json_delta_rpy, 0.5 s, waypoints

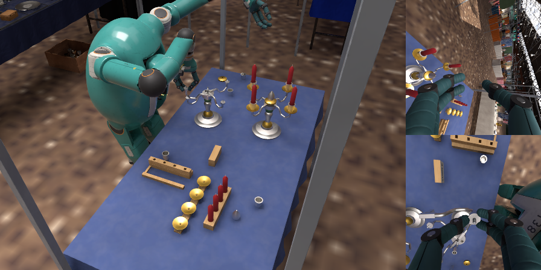R 296 -55 1052, -4 0 -100, -98 -19 4, 11, tips 0 -15 144, 12 14 146, -12 12 146. L 558 233 1276, 75 -52 -42, 20 -43 88, 30, tips 0 24 145, 12 -23 147, -12 -23 146. Base. Camera 872 -1184 1883, -31 69 -66, 92 39 -2

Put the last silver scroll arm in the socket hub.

{"right": {"position": {"x": -51.1, "y": 195.2, "z": -14.0}, "rotation": {"roll": -0.4, "pitch": 1.1, "yaw": -33.4}, "grip": 0.00, "thumb": {"thumb_x": 0.0, "thumb_y": 22.6, "thumb_z": -11.8}, "index": {"index_x": 0.0, "index_y": -16.9, "index_z": -7.8}, "middle": {"middle_x": 0.0, "middle_y": -16.8, "middle_z": -7.1}}, "left": {"position": {"x": 0.0, "y": 0.3, "z": -0.1}, "thumb": {"thumb_x": 0.0, "thumb_y": 0.3, "thumb_z": 0.1}, "index": {"index_x": 0.0, "index_y": -0.4, "index_z": -0.7}, "middle": {"middle_x": 0.0, "middle_y": -0.3, "middle_z": 0.1}}, "base": {"forward": 0.0, "left": 0.1, "turn_left": 0.0}}
